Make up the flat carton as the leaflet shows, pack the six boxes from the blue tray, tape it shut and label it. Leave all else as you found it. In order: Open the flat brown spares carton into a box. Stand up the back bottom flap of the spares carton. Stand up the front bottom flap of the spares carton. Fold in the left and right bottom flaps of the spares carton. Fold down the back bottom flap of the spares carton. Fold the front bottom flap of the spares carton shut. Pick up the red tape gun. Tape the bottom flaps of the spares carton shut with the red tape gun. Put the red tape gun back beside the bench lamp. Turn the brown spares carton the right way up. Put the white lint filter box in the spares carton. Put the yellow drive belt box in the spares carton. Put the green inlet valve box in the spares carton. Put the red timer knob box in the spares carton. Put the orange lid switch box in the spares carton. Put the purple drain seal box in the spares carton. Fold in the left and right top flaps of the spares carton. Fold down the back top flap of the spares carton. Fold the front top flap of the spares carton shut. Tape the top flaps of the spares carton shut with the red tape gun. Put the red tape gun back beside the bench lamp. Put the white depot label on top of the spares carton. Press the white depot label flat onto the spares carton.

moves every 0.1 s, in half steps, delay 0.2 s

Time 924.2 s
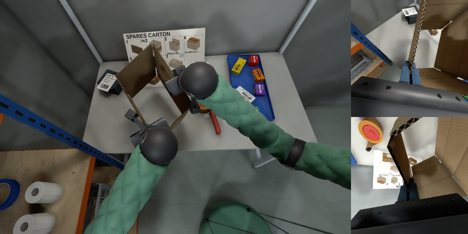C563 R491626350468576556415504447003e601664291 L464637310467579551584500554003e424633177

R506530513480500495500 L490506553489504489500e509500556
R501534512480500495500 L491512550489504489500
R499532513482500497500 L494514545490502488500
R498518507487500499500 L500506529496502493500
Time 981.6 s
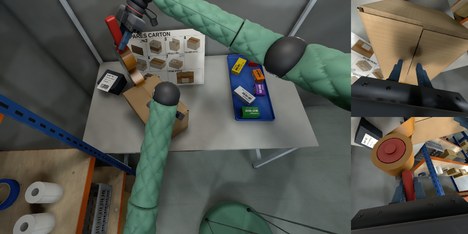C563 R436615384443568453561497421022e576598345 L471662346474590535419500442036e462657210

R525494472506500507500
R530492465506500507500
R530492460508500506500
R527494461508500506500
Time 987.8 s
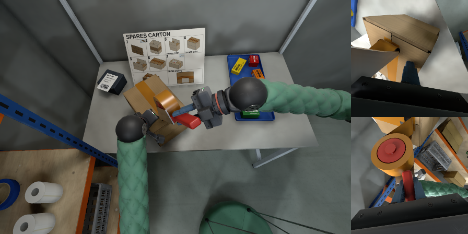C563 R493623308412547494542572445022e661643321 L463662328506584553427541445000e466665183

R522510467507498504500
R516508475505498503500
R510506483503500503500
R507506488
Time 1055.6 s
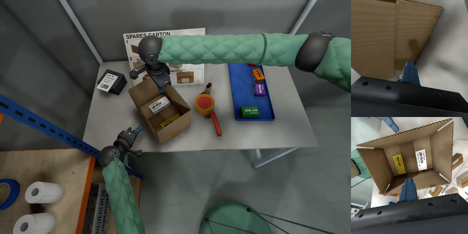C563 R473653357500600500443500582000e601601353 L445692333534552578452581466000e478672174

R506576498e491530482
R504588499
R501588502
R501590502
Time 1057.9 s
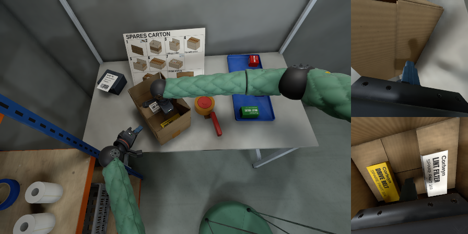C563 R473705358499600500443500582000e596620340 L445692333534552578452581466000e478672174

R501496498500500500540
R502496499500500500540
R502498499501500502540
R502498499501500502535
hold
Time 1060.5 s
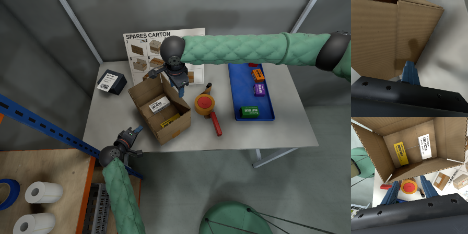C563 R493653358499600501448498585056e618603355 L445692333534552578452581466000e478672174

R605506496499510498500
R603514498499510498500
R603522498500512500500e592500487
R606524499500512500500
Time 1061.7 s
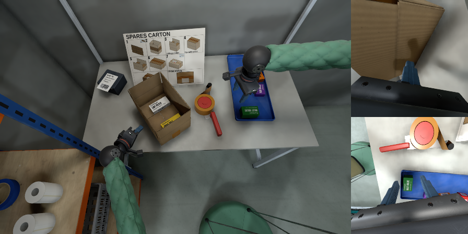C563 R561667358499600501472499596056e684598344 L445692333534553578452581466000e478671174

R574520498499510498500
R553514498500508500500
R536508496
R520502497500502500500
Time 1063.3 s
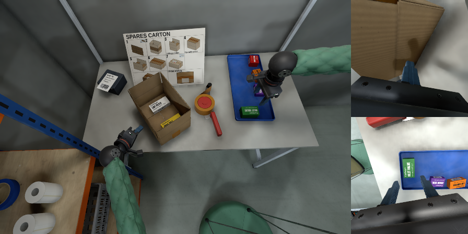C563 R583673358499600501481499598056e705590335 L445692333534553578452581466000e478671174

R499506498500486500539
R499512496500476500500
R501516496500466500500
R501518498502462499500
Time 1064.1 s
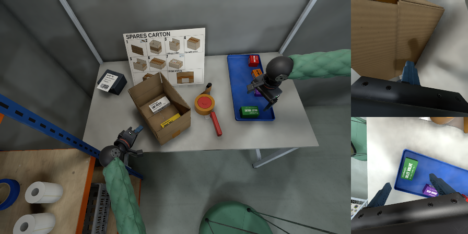C563 R583679358499600500448499585102e704591336 L445692333534553578452581466000e478671174

R499516498500462500500
R499516496500462500500
R499516496502462499500
R498518499502464499500
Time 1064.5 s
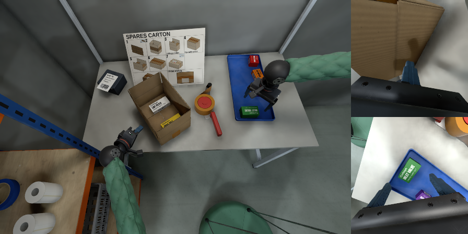C563 R584684357499600500425499566102e703591336 L445692333534553578452581466000e478671174

R498518499500462500500
R498518499500462500500
R499518498500464500500
R499520496500462500500
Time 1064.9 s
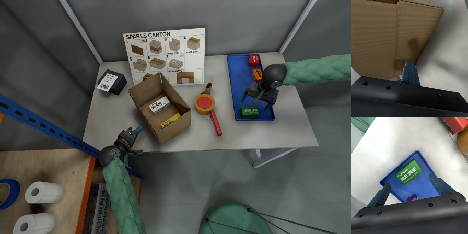C563 R584688358499600500410499543102e702593337 L445692333534553578452581466000e478671174

R499518496500462500500e484504511
R499518496500462500500
R499522498500466500500
R498534499502478499500
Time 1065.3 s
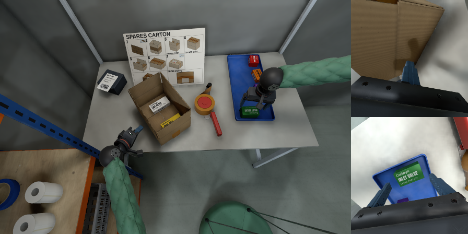C563 R584693357499600499401499515102e700593338 L445692333534553578452581466000e478671174

R499546498502488499500
R499550498
R499546496
R499534496
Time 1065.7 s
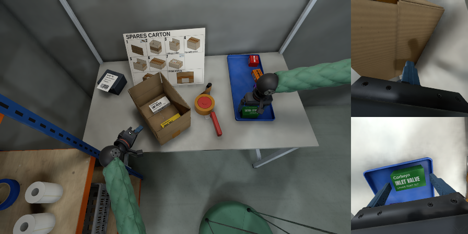C563 R584702358500600500400500500102e698596338 L445692333534553578452581466000e477672174

R499520498
R499508498
hold
hold
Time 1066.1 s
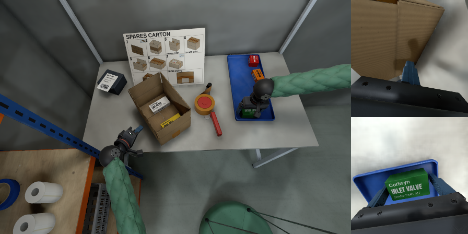C563 R584710358500600500400500500102e696600337 L445692333534553578452581466000e477672174

R501496498500500500493
hold
R499498498500500500493
R499498498500500500493
R499496496500500500493
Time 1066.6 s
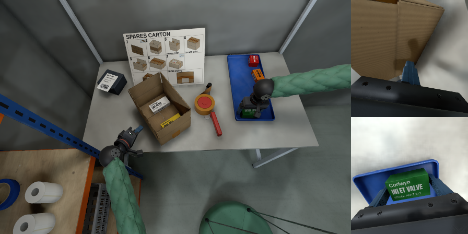C563 R584709358499600500400499500095e696600337 L445692333534553578452581466000e478672174

R499496496500500500493
R499496498500500500493
R499496498
hold
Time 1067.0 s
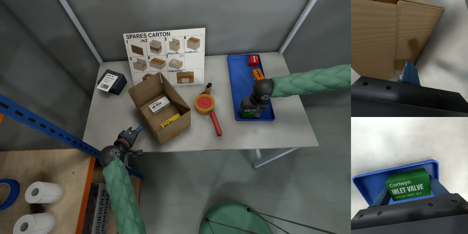C563 R584710358499600499400499500085e696600337 L445692333534553578452581466000e477672174

hold
R499476498e496490507
R498452499
R489422499500498500500
R482410497
R485434498500498500500
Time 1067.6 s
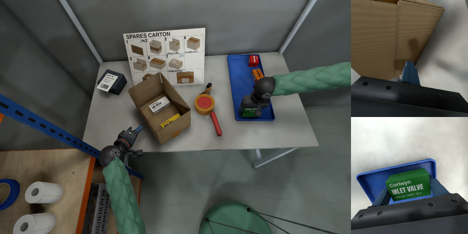C563 R583705358499600500400499500085e697598338 L445692333534553578452581466000e478671174

hold
hold
hold
R476458496500494500500
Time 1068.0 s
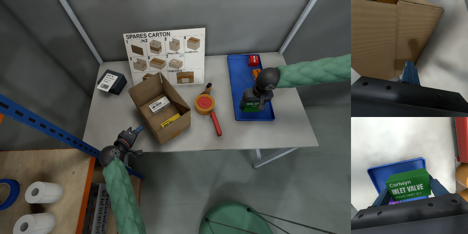C563 R581693358499600500400499498085e698594339 L445692333534553578452581466000e478671174

R451420495500490500500e466488526
R432408496502488499500
R424422496500486500500
R413434495500482500500
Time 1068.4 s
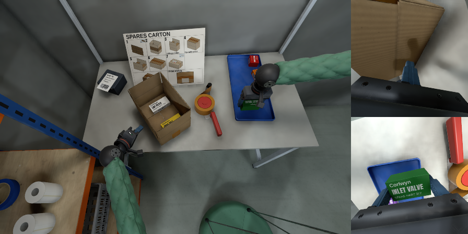C563 R576685358499600499400499494085e695592341 L445691333533553578452581466000e478671174

R410446496500482500500
R408452499500482500500e411508537
R407452501500480500500
R407450501502480499500
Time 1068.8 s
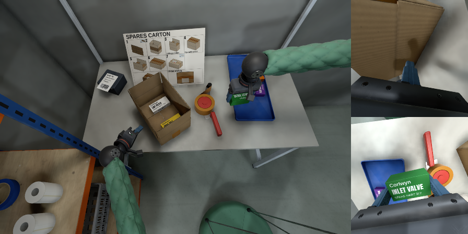C563 R558671357499600499402499482085e682593348 L445692333534553578452581466000e478671174

R406450499502480499500
R406452499500482500500
R402452500500482500500e399494524
R402454500500480500500
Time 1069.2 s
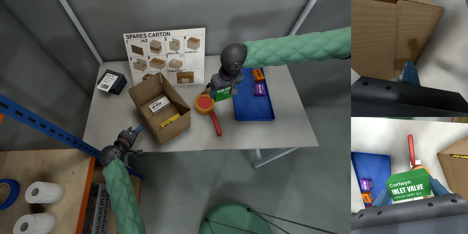C563 R538662358500600500405500468085e663594355 L445692333534553578452581466000e478672174

R402458500501480502500
R398470499501486502500
R394484499502490499500
R391494497502490499500e380500502
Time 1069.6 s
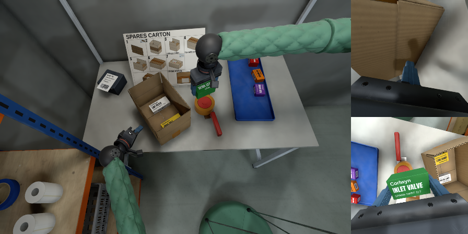C563 R514652359499600499412499453085e637592359 L445692333534553578452581466000e478671174

R391498497501492502500
R396498498501492502500
R397500496502492501500
R408506497502492501500
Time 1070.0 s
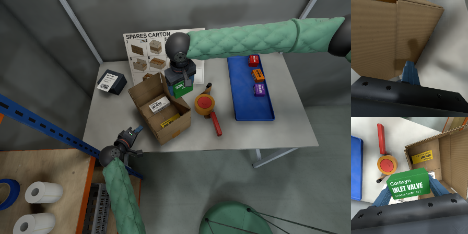C563 R493651359500600499414500448085e619592359 L445692333534553578452581466000e478672174

R429516499501494502500e415502480
R461522501
R490528501
R503554503
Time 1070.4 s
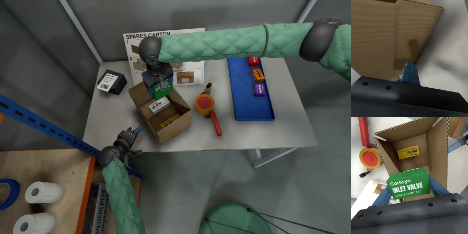C563 R473654358500600499418500443085e599593356 L445692333534552578452581466000e478671174

R502578501
R504594499
R502596499e479540477
R504592499
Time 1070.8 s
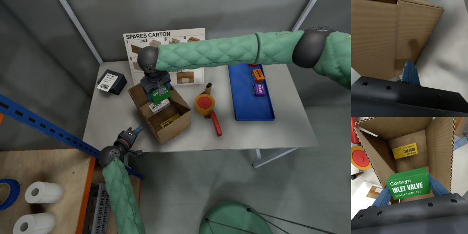C563 R471666359500600499418499443085e597598353 L445692333534552578452581466000e478671174

R506590498
R506588498
R504586501
R505576503e470530473
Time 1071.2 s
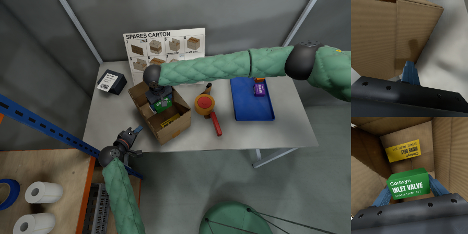C563 R471687359500600499418499443085e595606348 L445692333534552578452581466000e478671174

R502564501
R500546500
R501530498
R504512499
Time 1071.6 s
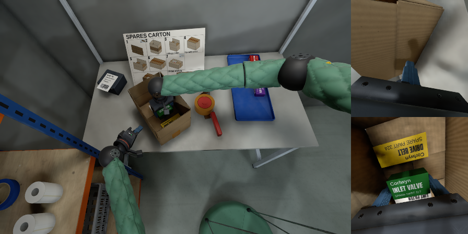C563 R471704359500600499418499443085e592613343 L445692333534552578452581466000e478671174

hold
hold
hold
R504500499499500498514
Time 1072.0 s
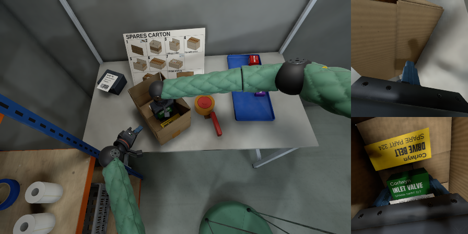C563 R471709359499600499418499443085e591615342 L445692333534552578452581466000e478671174

R504500499500500500510
hold
hold
hold
hold
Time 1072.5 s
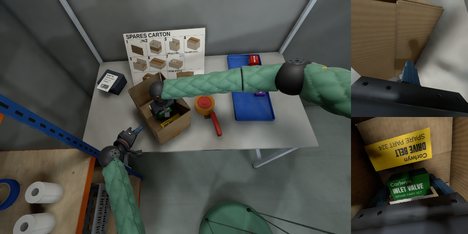C563 R471709359500600499418499443095e591616342 L445692333534552578452581466000e478671174

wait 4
R504496501
hold
hold
hold
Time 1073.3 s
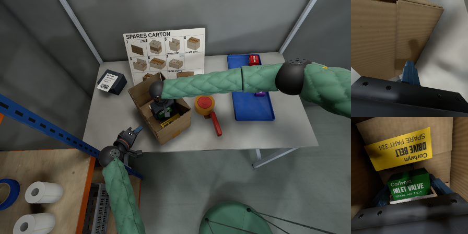C563 R472709359500600499418499443095e591615342 L445692333534552578452581466000e478671174

R504478499
R503454497
R502422499e497470519
R502402499
R502394499
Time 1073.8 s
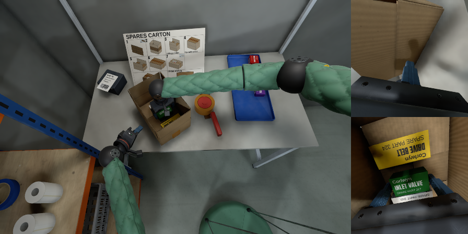C563 R472703359499600499418499443095e593612345 L445692333534552578452581466000e478671174

R503396497
R504394499e496456522
R504394499
R504396499
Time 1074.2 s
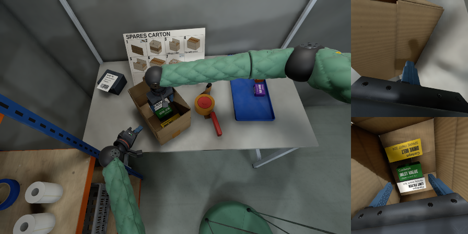C563 R472684359499600500418499443095e596606349 L445692333534552578452581466000e478671174

R508400500499498498500
R531420514499496498500e514464519
R557442534500492500500
R581472550500490500500
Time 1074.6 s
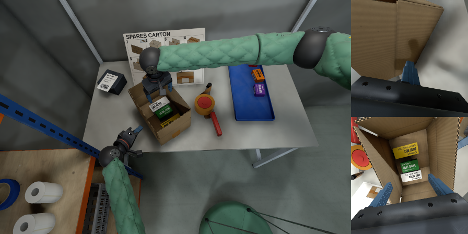C563 R472662359500600500418500443095e598596354 L445692333534552578452581466000e478671174

R591490558500488500500
R593498559500488500500e570488514
R591496558500488500500
R591494558499488498500
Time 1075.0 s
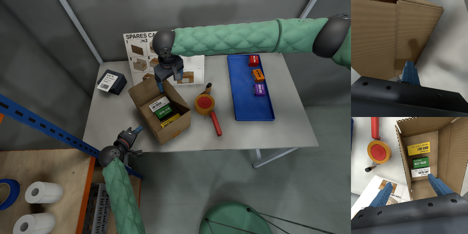C563 R487654369500600500422500437095e613591359 L445692333534552578452581466000e478671174

R592496553498486499500
R590498554500486500500e565488503
R588500554500486500500
R590502554500484500500
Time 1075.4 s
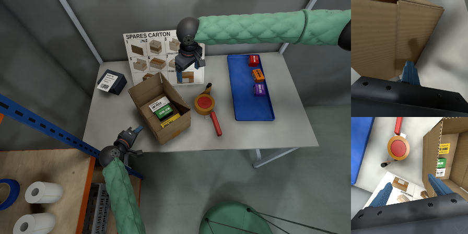C563 R507654382500600499429499430095e631588361 L445692333534552578452581466000e478672174

R589504552500484500500e555490497
R588504554500484500500
R588504556500484500500
R588504554500484500500
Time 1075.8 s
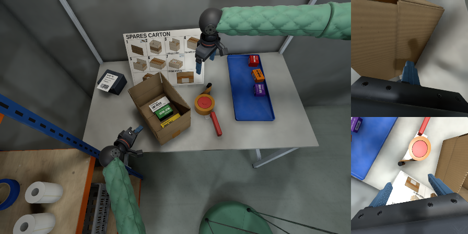C563 R529655396500600499439499421095e651584360 L445692333534553578452581466000e478672174

R590504554502484499500e544488494
R590504556502484499500
R588504556499484498500
R590506556499484498500
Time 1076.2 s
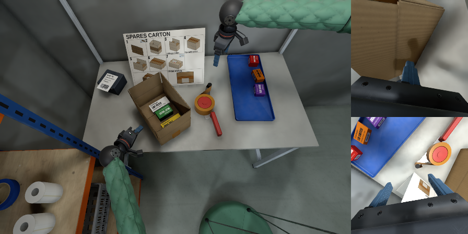C563 R546657407500600499448499415095e662582359 L445692333534553578452581466000e478672174

R588504556500484500500e529490492
R588502554502484499500
R588502554502484499500
R589504552500484500500
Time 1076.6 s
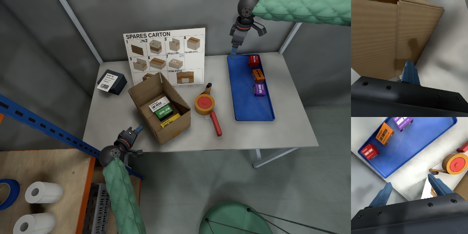C563 R568659422500600499460499408095e674578356 L445691333534553578452581466000e478671174

R590504554500484500500
R590510554502484499500e512496497
R584520549502484499500
R574542542502484499500
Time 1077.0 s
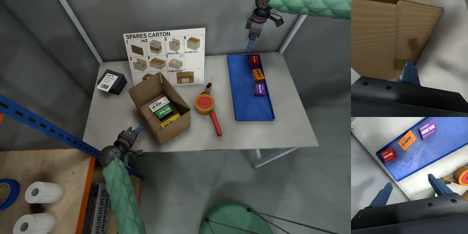C563 R585660433500600499470499405095e680578354 L445692333534553578452581466000e478671174

R557566532500484500500
R549584526500484500500
R541588522502484499500
R527584513e458540506
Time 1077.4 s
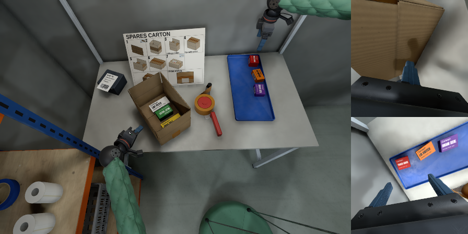C563 R601670443500600499482499402095e683579352 L445691333534553578452581466000e478671174

R512572507
R502550501
R501534498
R499514496
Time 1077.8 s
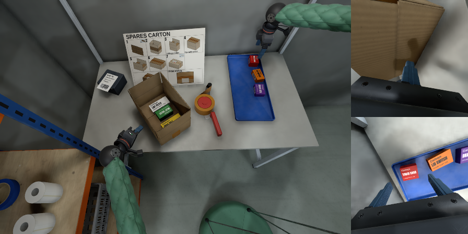C563 R607689448500600499489499401095e678586352 L445692333534553578452581466000e478671174

hold
hold
hold
hold
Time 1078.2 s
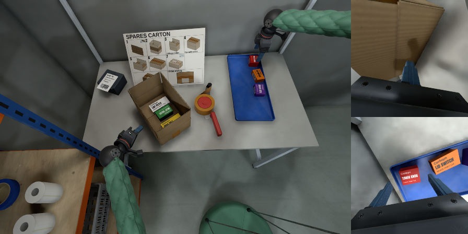C563 R607694447500600500489500401095e677589352 L445692333534553578452581466000e478671174

hold
R497494497
R496494495
hold
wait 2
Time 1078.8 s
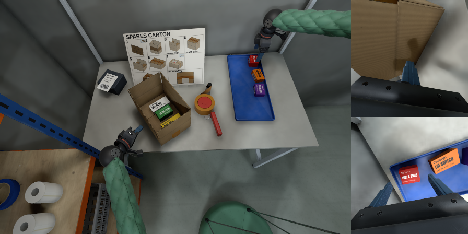C563 R607693447500600500489500401095e677589352 L445692333534553578452581466000e478671174

R498516499500498500476
R498536499
R497544497
R498546499
R497548497e452530505
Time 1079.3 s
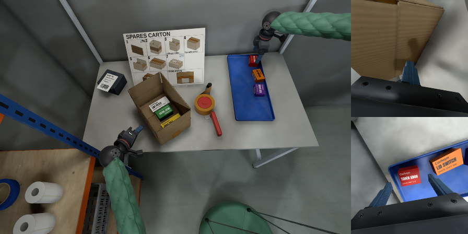C563 R607698447500600499490499400095e674591352 L445692333534553578452581466000e478671174

R501540496
R501522496
hold
hold
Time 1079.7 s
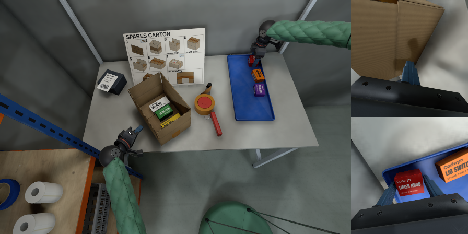C563 R606708448500600499490499400071e669596352 L445692333534553578452581466000e478672174

hold
R499496498
hold
hold
hold
